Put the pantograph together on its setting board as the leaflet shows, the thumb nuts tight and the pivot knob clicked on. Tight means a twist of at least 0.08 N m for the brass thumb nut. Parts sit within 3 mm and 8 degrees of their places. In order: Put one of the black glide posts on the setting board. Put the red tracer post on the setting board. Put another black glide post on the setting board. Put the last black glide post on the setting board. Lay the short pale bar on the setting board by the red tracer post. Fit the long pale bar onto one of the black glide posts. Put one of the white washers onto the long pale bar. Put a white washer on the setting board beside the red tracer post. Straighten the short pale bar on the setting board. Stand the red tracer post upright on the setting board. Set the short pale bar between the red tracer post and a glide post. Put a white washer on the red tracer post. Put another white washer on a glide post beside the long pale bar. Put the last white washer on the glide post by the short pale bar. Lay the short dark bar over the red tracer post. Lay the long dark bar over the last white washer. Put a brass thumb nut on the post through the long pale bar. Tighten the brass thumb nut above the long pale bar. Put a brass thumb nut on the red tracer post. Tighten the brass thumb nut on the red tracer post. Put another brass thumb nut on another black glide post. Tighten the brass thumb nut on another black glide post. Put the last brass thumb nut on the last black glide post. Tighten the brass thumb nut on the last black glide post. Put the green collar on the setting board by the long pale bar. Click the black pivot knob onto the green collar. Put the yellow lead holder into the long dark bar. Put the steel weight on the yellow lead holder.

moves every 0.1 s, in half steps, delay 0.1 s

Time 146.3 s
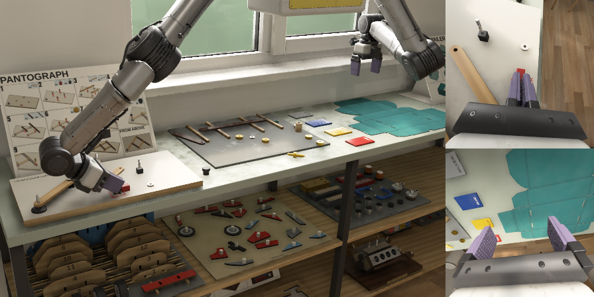C522 R638606707501600502585498552094e658574628 L438640531569560541551499414005e463556532

L502490498
L500478496
L498464496500498500500
L498454498498494502500
L498450500494486503500
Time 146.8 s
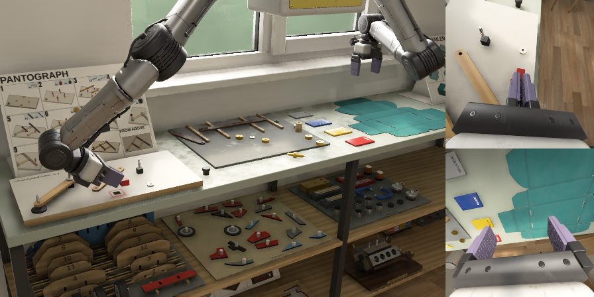C522 R638606707501600502585498552094e658574628 L437633530568561541553499415005e467551526

L498454500487472505500e547466451
L496464502479456506500e566478457
L494474503473446509500e574482460
L492484501467438512500e581488467
L488488499465432514500e597512483
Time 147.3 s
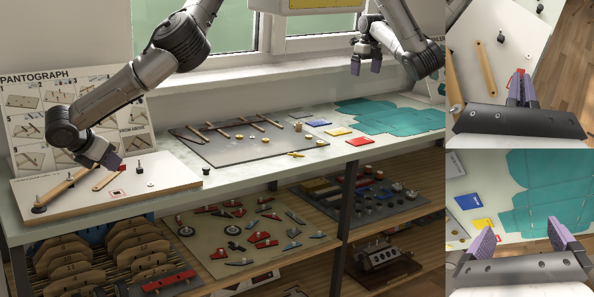C522 R638606707501600502585498552094e658574628 L436625530545575549581488443005e483544514

L488488497465430514500e607540504
L490490497465432514500e600544513
L489490495463432512500e589542520
L487488493463432512500e575530520
L491490493463430510500e562518515
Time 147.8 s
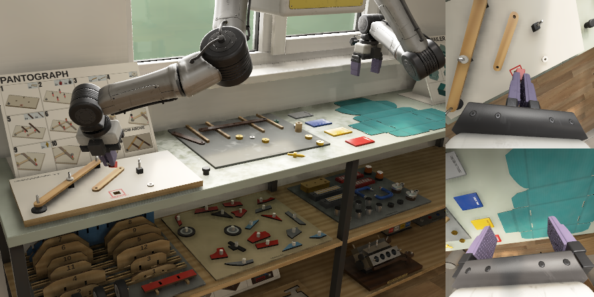C522 R638606706501600502585498552094e658574628 L433621529506593536599491506005e508554517

L495492490464432506500e545510511
L497496490466432498500e527512511
L497500492469432489500e504518514
L499508494474432481500e484522516
L504516496481432472500e468524518
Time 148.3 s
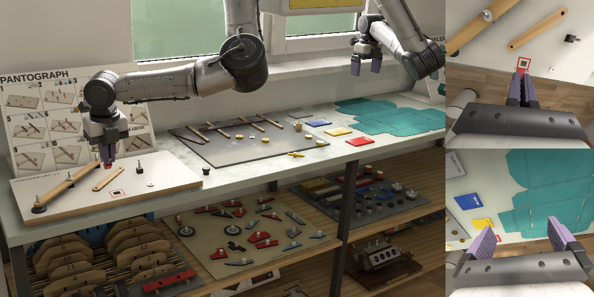C522 R638605707501600502585498552094e658574628 L433621526500600505573497568005e513558521

L506522497486432465500e454526519
L504526500490432463500e445520514
L502528502492432461500e439516515
L502526500492432461500e440520521
L504526502492432463500e444516522
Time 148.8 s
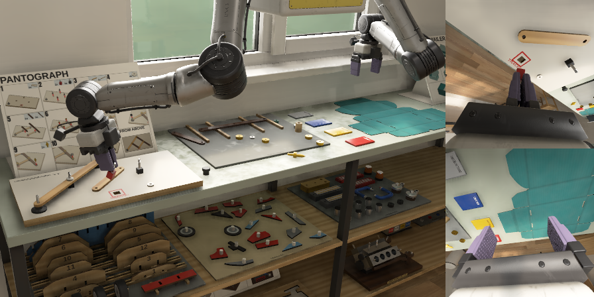C522 R638606706501600502585498552094e658574628 L434627526529596505522488597005e499563525

L504526504492432463500e445506514
L504526504494434462500e442492502
L502524502494438464500e443484496
L502520500493444469500e452486499
L502516502493456477500e464490502
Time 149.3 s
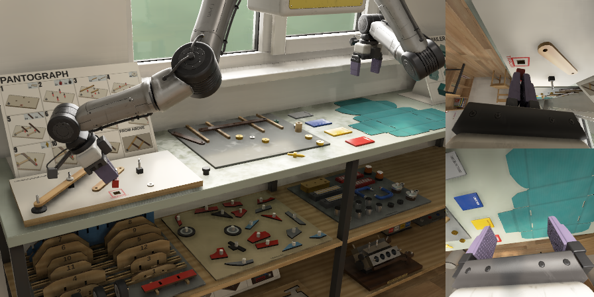C522 R638606706501600502585498552094e658574628 L435633527550583523463497593005e485562527

L502510502496472484500e476492503
L500504500499486492500e486494500
L498502500500494498500
hold
hold
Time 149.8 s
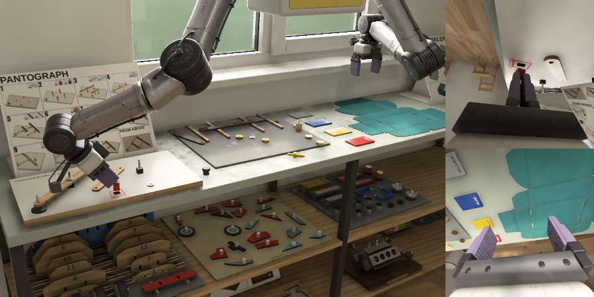C522 R638606707501600502585498552094e658574628 L435635528553580529450501587005e481561527

hold
L500502500
L498506498
L498508498500498500500
L500508500
L502508502500500500500
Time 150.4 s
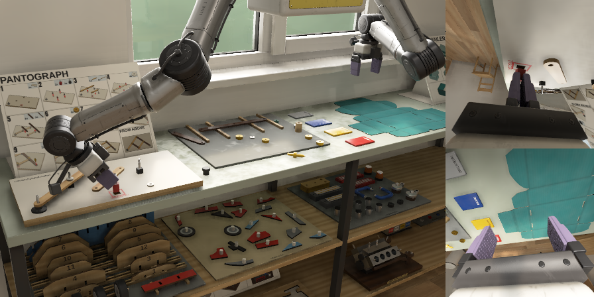C522 R638606707501600502585498552094e658574628 L435636528552580530449501586005e481561528

L506508501
L504508502
L502508502
L500510500
L500514500
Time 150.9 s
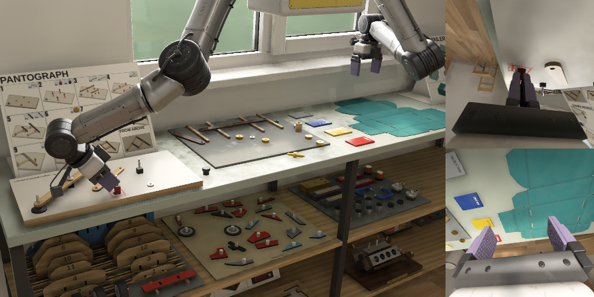C522 R637606706501600502585498552094e658574628 L435637528554579530450501587005e480562529

L502500502500500500500
L504498502498500502500
L504500502
hold
hold
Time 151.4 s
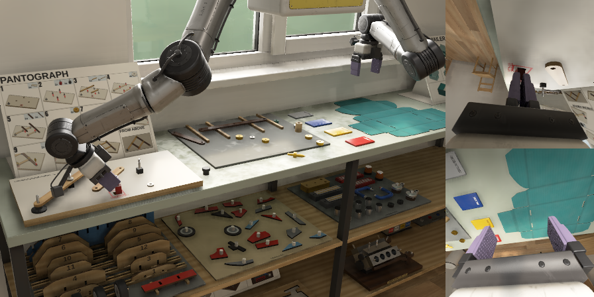C522 R638606707501600502585498552094e658574628 L436637528553579529450502586005e481562528

hold
hold
L500496500500500502500
L498494500
L498496500
L498500502
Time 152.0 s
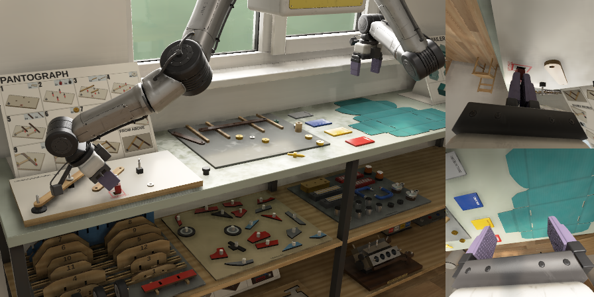C522 R638606707501600502585498552094e658574628 L435637528552580529450501586005e481562528

L500506502
L502508502
L502508500
L500510500
L502514502
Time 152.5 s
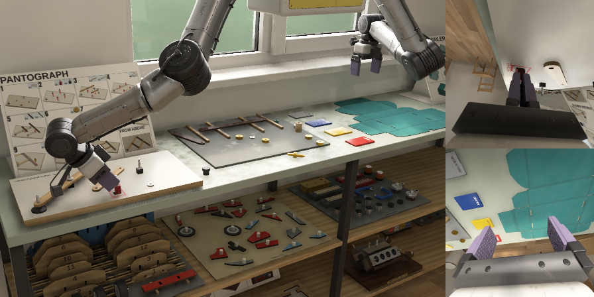C522 R637606706501600502585498552094e658574628 L435637528553579530450501587005e480562528

L502518502
L502500502498500502500
L502500504
hold
hold
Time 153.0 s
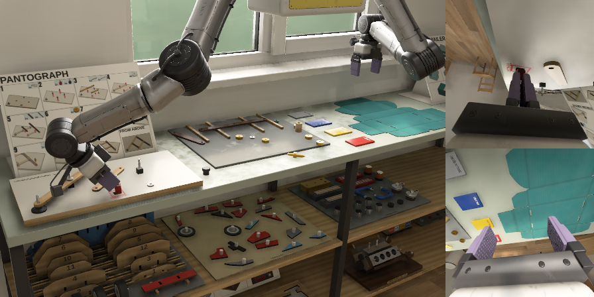C522 R638606706501600502585498552094e658574628 L435637528553580530450501587005e481562528

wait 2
L500500502
L500496502500498502500
L500494500
L502496498
L502500498
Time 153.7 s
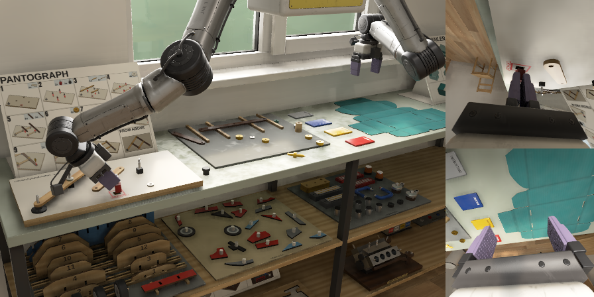C522 R638606707501600502585498552094e658574629 L435637528552580530449501586005e482561527

L500506500
L500510502
L500510502
L500512502498500500500
L500516502
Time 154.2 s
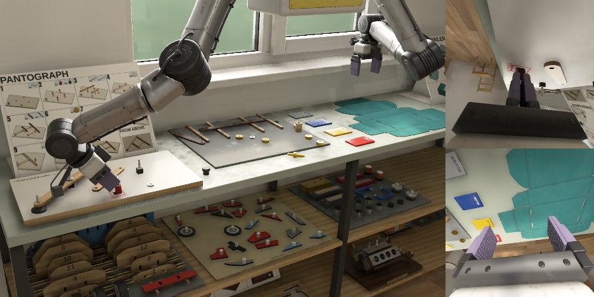C522 R637606706501600502585498552094e658574628 L435637528553579530450501586005e480562528

L500500502500500500500
L502500502498498502500
L502502502
hold
hold
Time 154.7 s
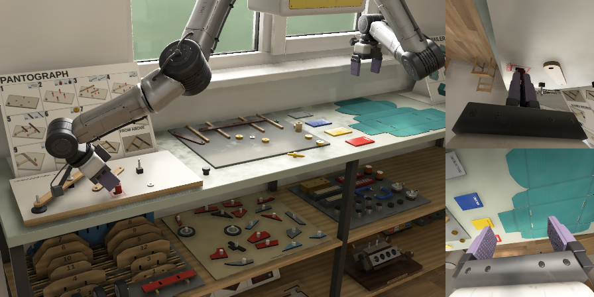C522 R638606707501600502585498552094e658574628 L435637529552580530449501586005e481562528

hold
hold
L500504500
hold
L500504500498500502500
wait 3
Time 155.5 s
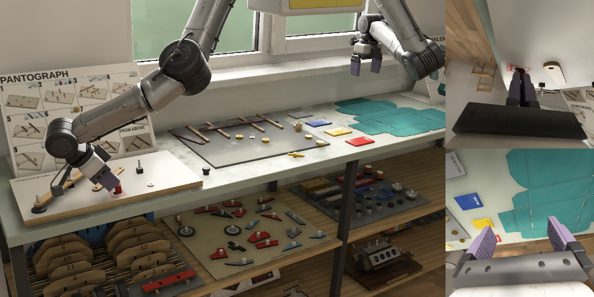C522 R638606706501600502585498552094e658574628 L435637529552580530449501586005e481561528

hold
L502504500
hold
L502504498
L500504498
hold
L498504498
L498504500
